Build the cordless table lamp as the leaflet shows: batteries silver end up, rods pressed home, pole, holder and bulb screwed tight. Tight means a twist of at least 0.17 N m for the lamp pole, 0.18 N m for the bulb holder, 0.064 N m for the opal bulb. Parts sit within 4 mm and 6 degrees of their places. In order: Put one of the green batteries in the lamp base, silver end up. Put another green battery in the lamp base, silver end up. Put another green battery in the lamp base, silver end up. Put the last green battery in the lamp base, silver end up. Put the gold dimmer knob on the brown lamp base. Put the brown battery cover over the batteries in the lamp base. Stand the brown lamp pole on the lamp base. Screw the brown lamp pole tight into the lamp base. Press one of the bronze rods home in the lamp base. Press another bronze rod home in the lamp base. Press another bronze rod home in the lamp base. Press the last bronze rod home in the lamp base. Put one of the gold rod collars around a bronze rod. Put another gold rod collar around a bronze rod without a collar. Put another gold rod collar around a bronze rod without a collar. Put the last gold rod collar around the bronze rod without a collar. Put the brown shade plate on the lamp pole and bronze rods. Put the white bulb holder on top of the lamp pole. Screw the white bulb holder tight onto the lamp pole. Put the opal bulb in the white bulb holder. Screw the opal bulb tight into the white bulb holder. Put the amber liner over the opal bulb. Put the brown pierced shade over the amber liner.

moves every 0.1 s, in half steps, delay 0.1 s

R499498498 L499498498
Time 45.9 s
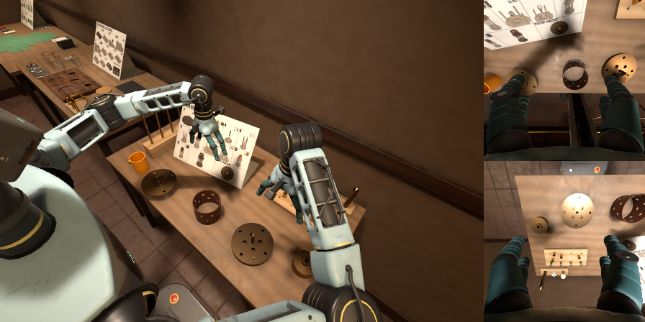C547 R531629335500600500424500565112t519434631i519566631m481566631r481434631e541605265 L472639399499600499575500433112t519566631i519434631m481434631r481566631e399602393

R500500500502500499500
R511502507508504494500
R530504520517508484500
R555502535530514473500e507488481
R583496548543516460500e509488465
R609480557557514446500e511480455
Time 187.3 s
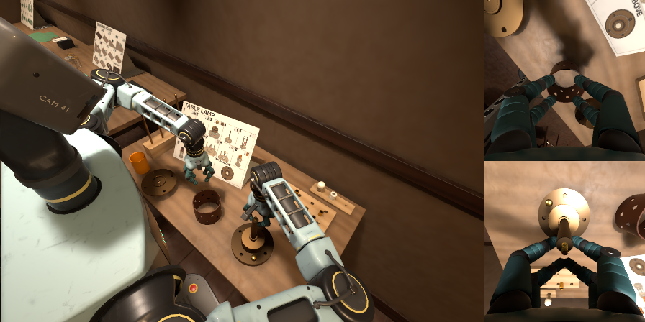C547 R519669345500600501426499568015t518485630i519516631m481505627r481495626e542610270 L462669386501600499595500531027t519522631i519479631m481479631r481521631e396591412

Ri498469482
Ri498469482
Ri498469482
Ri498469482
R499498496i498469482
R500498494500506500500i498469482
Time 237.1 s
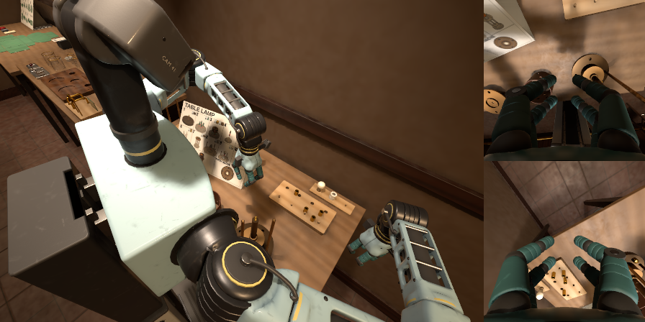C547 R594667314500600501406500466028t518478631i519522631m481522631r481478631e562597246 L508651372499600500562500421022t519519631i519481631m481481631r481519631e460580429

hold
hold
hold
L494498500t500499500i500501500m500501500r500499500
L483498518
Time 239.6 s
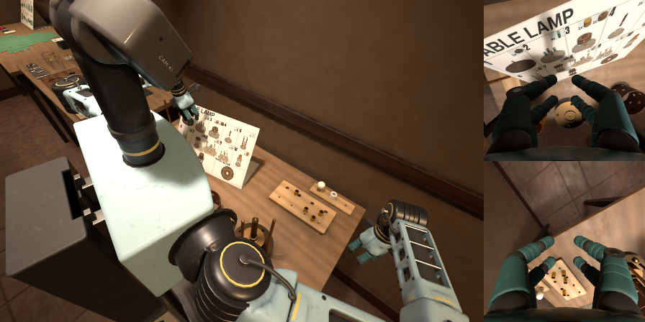C547 R595667314500600501406500466028t518478631i519522631m481522631r481478631e562597246 L443646456516598512562499421020t519518631i519482631m481482631r481518631e371595402

L392492590507498496500e489508479
L392490592508498494500e498506493
L391490594508498494500e503504505
L393488594508500494500e509504515
L397490587e512498524
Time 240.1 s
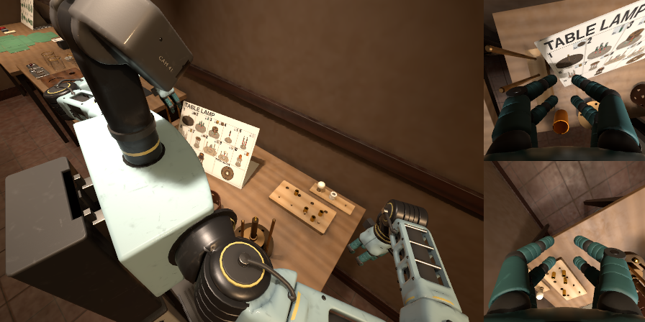C547 R595667314500600501406500466028t518478631i519522631m481522631r481478631e562597246 L423645474520597515562499422020t519518631i519482631m481482631r481518631e370596400

L414492571505500497500e513500522
L433492551505500497500
L459494531
L478496515
hold
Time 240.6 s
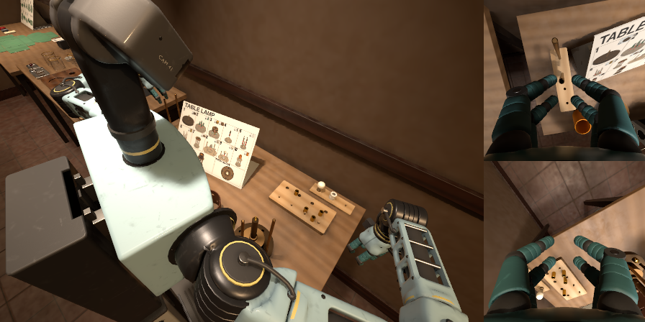C547 R595667315500600501406500466028t518478631i519522631m481522631r481478631e562597246 L406643489524595518562499421020t519518631i519482631m481482631r481518631e372596404

hold
hold
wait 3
L501496496
hold
hold
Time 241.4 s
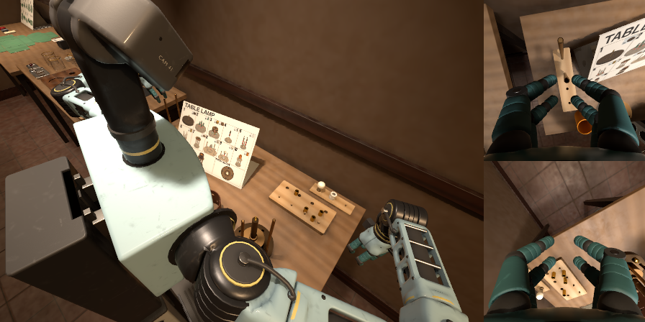C547 R595667315500600501406500466028t518478631i519522631m481522631r481478631e562597246 L405643490524595518562500422020t519518631i519482631m481482631r481518631e372596404

hold
L501510490502500500500
L500522485
L499538487
L500548494
L500550498
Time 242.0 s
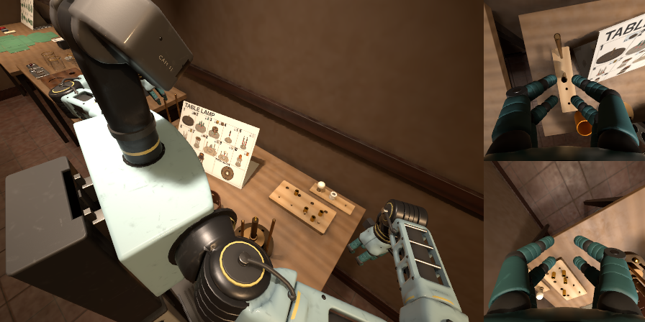C547 R595667314500600501406500466028t518478631i519522631m481522631r481478631e562597246 L405647488523595519562501422020t519518631i519482631m481482631r481518631e371596402

L500544498
L499530496
L499516496
hold
hold
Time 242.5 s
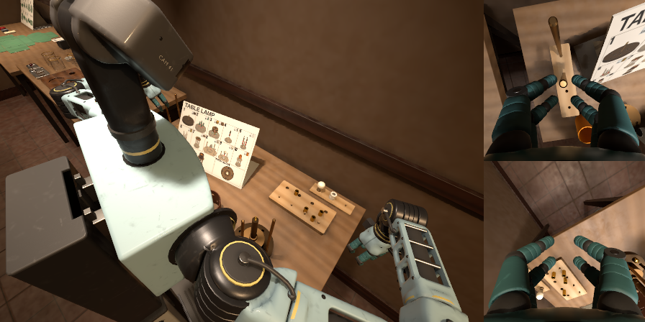C547 R595667315500600501406500466028t518478631i519522631m481522631r481478631e562597246 L406655488523595519562500422020t519518631i519482631m481482631r481518631e372597402

hold
Lt500496500i500505500m500505500r500494500
hold
Lt500496500i500505500m500505500r500494500
Lt500496500i500505500m500505500r500494500
Lt500496500i500505500m500505500r500494500
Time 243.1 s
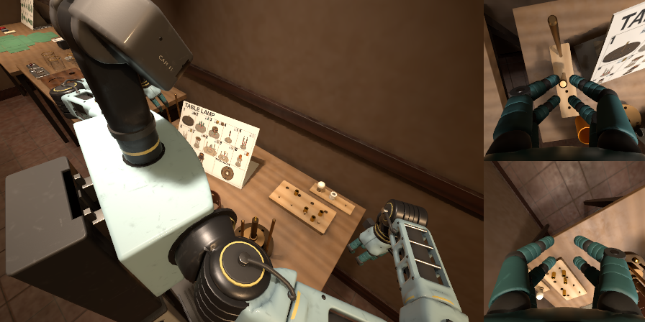C547 R595667315500600501406500466028t518478631i519522631m481522631r481478631e562597246 L406655488523595519562500422012t519514631i519486631m481487631r481513631e372597402

Lt500496500i500505500m500505500r500494500
Lt500501500i500500499m500505500r500495500
L499500498t500501500m500505500
Lt500494498i500509497m500506497r500493497
Lt500489496i500516494m500513493r500486492
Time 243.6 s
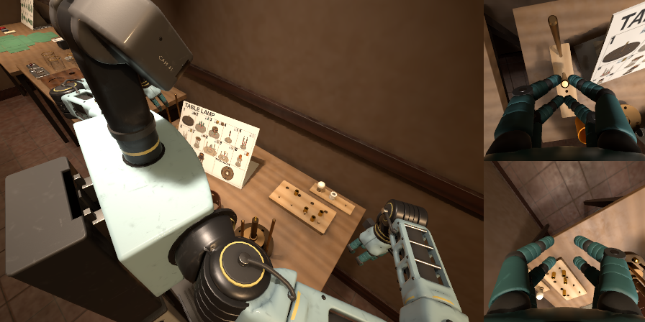C547 R595667314500600501406500466028t518478631i519522631m481522631r481478631e562597246 L406655488523595519562500422008t519513631i519488631m481493632r481506632e372597402

Lt500486493i500521490m500518489r500481488
Lt500487494m500517490r500482489
Li500520490
L499496496
L499494496
L499488496e500508498
L499480498
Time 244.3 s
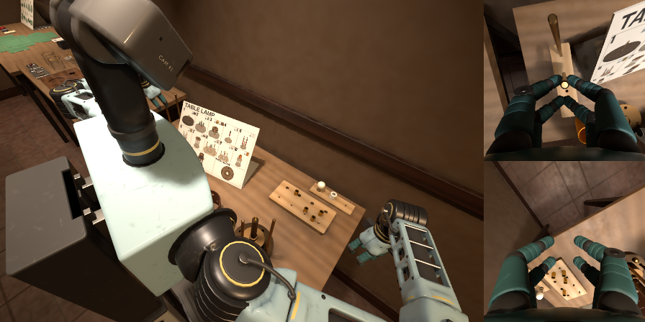C547 R595667315500600500406500466028t518478631i519522631m481522631r481478631e562597246 L405655488523595519562501422004t519510630i519490631m481494630r481505630e371597402

L499466496
L501452496
L501434496
L501416496
L501400496e502488507
